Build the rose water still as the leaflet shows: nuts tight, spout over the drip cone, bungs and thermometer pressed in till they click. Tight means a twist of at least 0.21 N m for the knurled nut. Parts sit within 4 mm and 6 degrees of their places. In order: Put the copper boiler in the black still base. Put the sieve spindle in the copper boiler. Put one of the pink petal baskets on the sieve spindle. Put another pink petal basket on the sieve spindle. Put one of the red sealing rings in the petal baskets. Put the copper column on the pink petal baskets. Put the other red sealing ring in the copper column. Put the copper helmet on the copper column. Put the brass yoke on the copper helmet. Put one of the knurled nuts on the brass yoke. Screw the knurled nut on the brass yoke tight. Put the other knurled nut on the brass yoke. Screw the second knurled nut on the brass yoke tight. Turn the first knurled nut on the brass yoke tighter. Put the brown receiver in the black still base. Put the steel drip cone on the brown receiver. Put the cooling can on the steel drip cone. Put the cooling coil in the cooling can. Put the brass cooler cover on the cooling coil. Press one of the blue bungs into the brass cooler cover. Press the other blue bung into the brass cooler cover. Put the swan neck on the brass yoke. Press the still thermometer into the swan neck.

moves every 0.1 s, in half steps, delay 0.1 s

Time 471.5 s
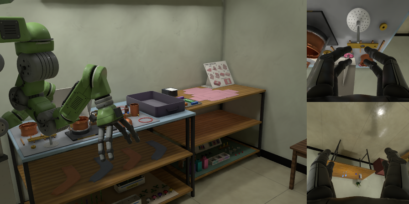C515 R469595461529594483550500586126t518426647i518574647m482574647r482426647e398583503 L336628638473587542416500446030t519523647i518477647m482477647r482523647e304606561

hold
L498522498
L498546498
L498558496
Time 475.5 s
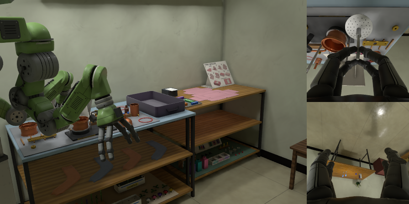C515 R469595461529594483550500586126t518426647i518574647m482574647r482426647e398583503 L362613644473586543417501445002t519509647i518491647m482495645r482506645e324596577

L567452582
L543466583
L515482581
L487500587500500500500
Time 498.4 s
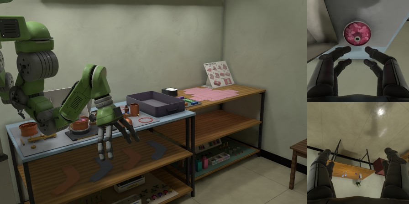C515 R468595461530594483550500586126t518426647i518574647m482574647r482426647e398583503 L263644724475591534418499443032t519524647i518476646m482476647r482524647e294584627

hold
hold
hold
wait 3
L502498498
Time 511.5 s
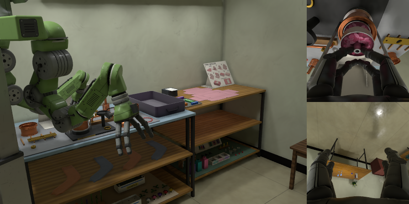C515 R481595471530594484548500588126t518426647i518574647m482574647r482426647e410583511 L370625680471590533423499436011t519512646i518484646m482495645r482505645e343593602

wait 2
Lt500492497i500512495m500510495r500489495
Lt500497499i500504499m500504499r500496499
Lt500501500i500499500m500499500r500501500
Lt500501500i500499500m500499500r500501500
L498500500t500502500i500498500m500498500r500502500
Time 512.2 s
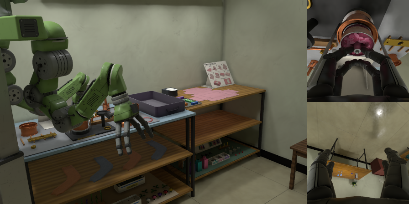C515 R481595471530594484548500588126t518426647i518574647m482574647r482426647e410583511 L370627680472590533423499437015t519514647i518483646m482493646r482507646e342594602

Lt500502500i500498500m500498500r500502500
Lt500506500i500494500m500493500r500507500
L498496500t500509500i500492500m500486500r500514500
L498480498t500507500i500494500m500487501
L498460496i500498500
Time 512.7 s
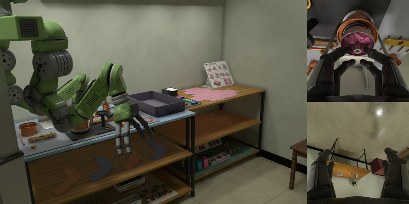C515 R481595471530594484548500588126t518426647i518574647m482574647r482426647e410583511 L370627680472590533423499437028t519521647i518477646m482484646r482516646e342594602

L498430498i500501500r500505501
L498408500i500502500m500498500
L498396502
L498400502
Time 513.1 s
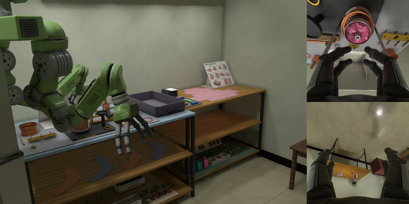C515 R481595471530594484548500588126t518426647i518574647m482574647r482426647e410583511 L370611680472590533423499437030t519523647i518477646m482478647r482523647e344589604

L498418502
L496444500
L496472498
hold
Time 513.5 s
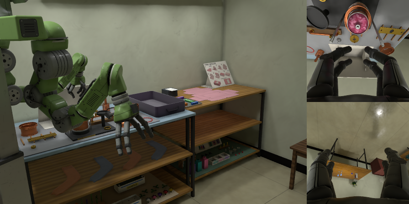C515 R481595471530594484548500588126t518426647i518574647m482574647r482426647e410583511 L370597680472590533423499437030t519523647i518477646m482477646r482523647e346578606

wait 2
Lt500502501i500497501m500497501r500503501
Lt500515504i500485504m500485504r500515504
Lt500529504i500468504m500468504r500533504
Lt500543500i500461501m500456500r500542500
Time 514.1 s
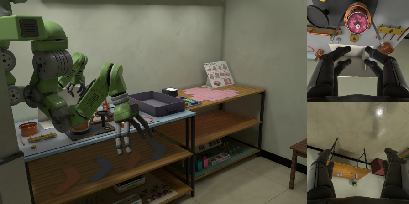C515 R481595471530594484548500588126t518426647i518574647m482574647r482426647e410583511 L370596680472590533423499437037t519527648i518473648m482474648r482527648e346577606

Lt500534497i500463496m500462496r500537496
Lt500521496r500523495
Lt500511497
Li500495499
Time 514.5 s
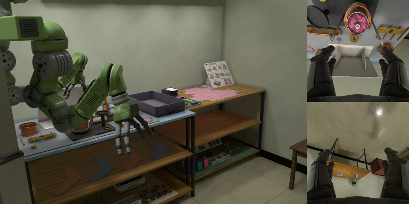C515 R481595471530594484548500588126t518426647i518574647m482574647r482426647e410583511 L370596680472590533423499437122t519570648i518431648m482429648r482570648e346577606

hold
Lt500496500i500502500m500502500r500499500
L510502493498506502500t500486500i500509500m500507500r500493500
L527506484494516502500i500512500m500512500r500488500
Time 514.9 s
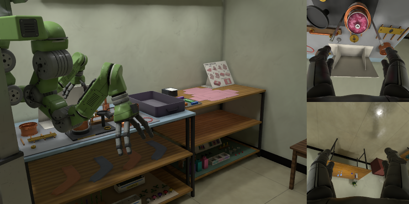C515 R481595471530594484548500588126t518426647i518574647m482574647r482426647e410583511 L370596680472590533423499437126t519575647i518426647m482427647r482574647e346577606

L554518469486534505500t500490500i500511500m500511500r500489500
L575532456476554507500t500494500i500511500m500511500r500490500
L583542449468572506500t500495500i500511500m500511500r500489500
L577546449464582506500t500495500i500511500m500511500r500489500
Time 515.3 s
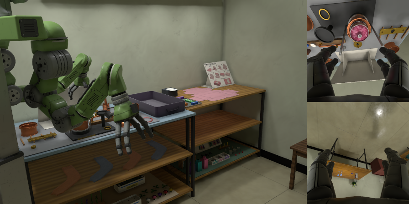C515 R481595471530594484548500588126t518426647i518574647m482574647r482426647e410583511 L381600675475592530411490456103t519560647i518440647m482440647r482561647e349576605

L567552456464588504500t500495500i500511500m500511500r500489500
L558556465466590502500t500493500i500511497m500511497r500489498
L547562481468592498500t500492500i500511493m500511493r500489494
L536566496470592494500t500492500i500512487m500512488r500488489
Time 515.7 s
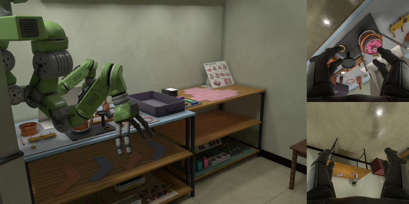C515 R481595470530594484548500588126t518426647i518574647m482574647r482426647e410583511 L396611665486597517403483518083t519553647i518454646m482453646r482547647e352577604

L528566508475586490500t500492497i500512487m500512487r500488486
L521562511479578489500t500491493i500511490m500511490r500489489
L513552511487556489500t500491490i500510495m500510495r500490494
L508540506492532492500t500490487i500509498m500509498r500490498
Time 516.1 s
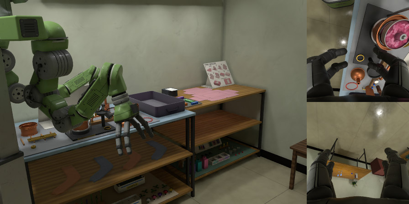C515 R481595471530594484548500588126t518426647i518574647m482574647r482426647e410583511 L403625665496600503432495573056t519542644i518470632m482469632r482531633e354580609

L502522504498514496500t500489490i500505500m500506500r500489500
Lt500491494i500505500m500505500r500495500
Lt500493498i500505500m500505500r500495500
Lt500493500
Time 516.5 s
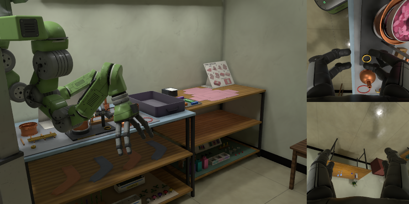C515 R481595471530594484548500588126t518426647i518574647m482574647r482426647e410583511 L405630666500600500444500583035t519529631i518478631m482477631r482520631e354581610

Lt500494500m500503500
L498500500t500495500
Lt500496499
Lt500499499i500503499m500503499r500497499 B503499500
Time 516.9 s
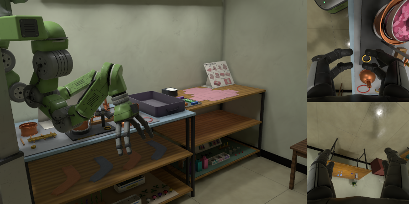C515 R481595471530594484548500588126t518426647i518574647m482574647r482426647e410583511 L405631666500600500444500583024t519521631i518482630m482481631r482518631e353581610

Li500501500m500501500r500500499 B509497500
Lt500499500i500499500m500499500r500501500 B516494500
Li500499500m500499500 B524490499
B532487499
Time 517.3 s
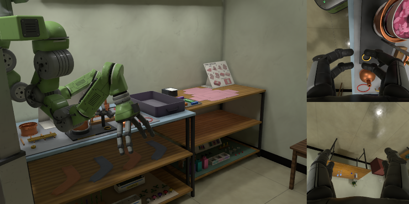C515 R483594472530594484548500588126t518426647i518574647m482574647r482426647e413583513 L407630668500600501443500582021t519520630i518483630m482483631r482517630e356581612

L504502502t500499500 B539485499
B545483499
B550481499
B554479499
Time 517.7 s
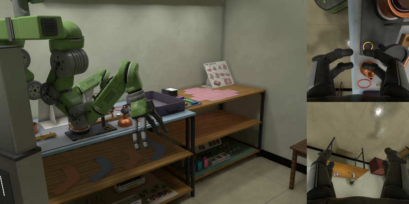C515 R497595481530594484548500588126t518426647i518574647m482574647r482426647e426583522 L421630677500600501444500583020t519518630i518482630m482482631r482518631e370581621

B557478499
B560477499
R500500500 B561476499
B561476498
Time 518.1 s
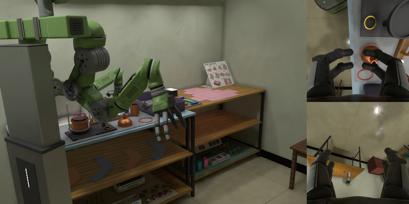C515 R517595496530594484549500587126t518426647i518574647m482574647r482426647e446583536 L442630692500600500444500583020t519518630i518482630m482482630r482518631e390581636

B560476498
B558478499
B556479499
B551481499
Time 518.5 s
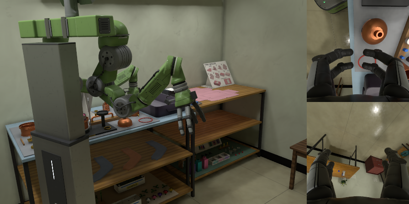C515 R539595511530594483549500587126t518426647i518574647m482574647r482426647e468583551 L464631707500600500444500583020t519518630i518482630m482482630r482518631e412581651

B546482499
B540484499
B534487499
B526490499
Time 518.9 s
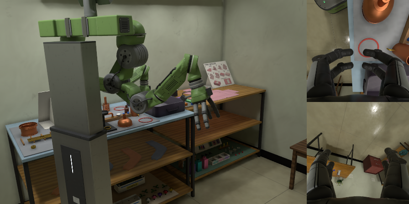C515 R556595523529594483549500587126t518426647i518574647m482574647r482426647e485583563 L482631719500600500445500583020t519518630i518482630m482482630r482518631e429581663

B518493500
B510496500
hold
hold
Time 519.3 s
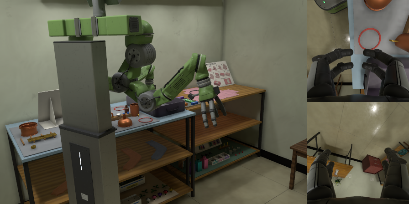C515 R563595528529594483549500587126t518426647i518574647m482574647r482426647e492583568 L489631724500600500445500583020t519518630i518482630m482482630r482518631e437582668

hold
hold
hold
L490524503
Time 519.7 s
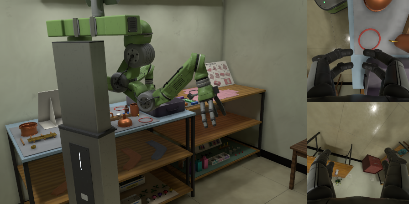C515 R562595527530594483549500587126t518426647i518574647m482574647r482426647e492583568 L489630724500600501445500583020t519518630i518482630m482482630r482518631e437581668

L480550505500498500500
L478586507
L484604507
L492596502
